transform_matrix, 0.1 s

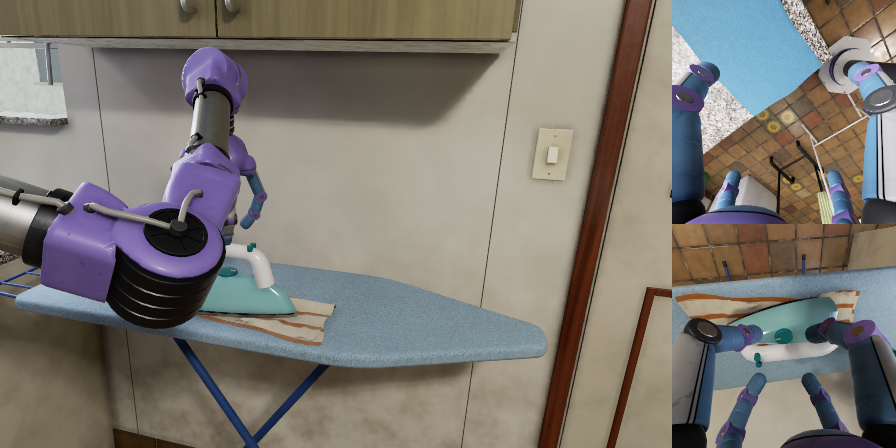R 533 -489 1081, 19 9 -98, 82 54 21, 79, tips 0 -50 179, 49 0 179, 0 49 179, -49 0 179. L 444 406 1199, 0 0 -100, 0 -100 0, 195, tips 0 110 179, 110 0 179, 0 -110 179, -110 0 179. Camera -268 -807 1345, 95 11 -30, 13 -99 3
right matrix: -0.548 0.815 0.188 0.533 0.836 0.541 0.091 -0.489 -0.028 0.207 -0.978 1.081; gripper: 0.079; thumb: 0.000 -0.050 0.179; index: 0.049 0.000 0.179; middle: 0.000 0.049 0.179; ring: -0.049 0.000 0.179
left matrix: 1.000 0.000 0.001 0.444 0.000 -1.000 -0.002 0.406 0.001 0.002 -1.000 1.199; gripper: 0.195; thumb: 0.000 0.110 0.179; index: 0.110 0.000 0.179; middle: 0.000 -0.110 0.179; ring: -0.110 0.000 0.179

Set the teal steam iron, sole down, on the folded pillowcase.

right matrix: -0.548 0.822 0.156 0.506 0.836 0.539 0.101 -0.492 -0.001 0.185 -0.983 1.100; gripper: 0.080; thumb: 0.000 -0.049 0.179; index: 0.050 0.000 0.179; middle: 0.000 0.050 0.179; ring: -0.050 0.000 0.178
left matrix: 1.000 0.000 0.000 0.444 0.000 -1.000 0.000 0.406 0.000 0.000 -1.000 1.199
